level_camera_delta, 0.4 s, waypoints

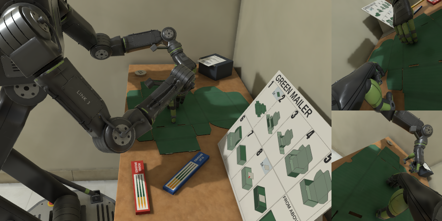R 34 605 968, 1 100 0, -11 0 99, 79, tips 16 0 125, 21 96 125, 4 93 125, -12 97 122, -28 97 106. L 91 606 1198, 8 99 -9, -65 12 75, 30, tips 16 -16 107, 16 -78 108, 6 -44 75, -10 -40 66, -21 -39 60. Base. Camera 1422, 1 52 85, 100 -2 0

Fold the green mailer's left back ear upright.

R500509496499500501510t499493499i500500500m499505501r500500500l500500500 L501499500500501499501t499500500i500500500m500500499r501500500l499500500 B500500500
